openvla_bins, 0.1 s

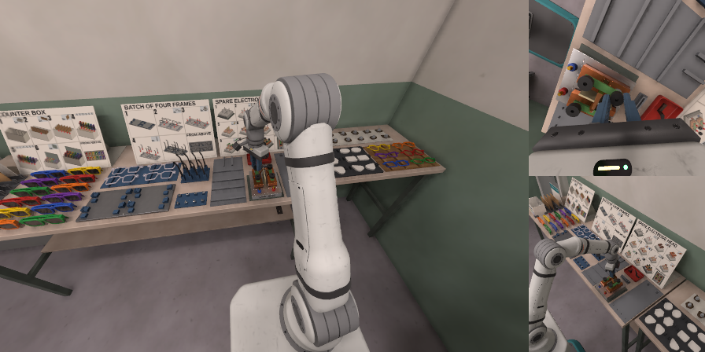R -36 -44 792, 0 71 70, -69 -51 52, 24. Base. Camera 616, 0 -71 -70

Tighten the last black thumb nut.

128 128 128 128 158 158 29 128 128 128
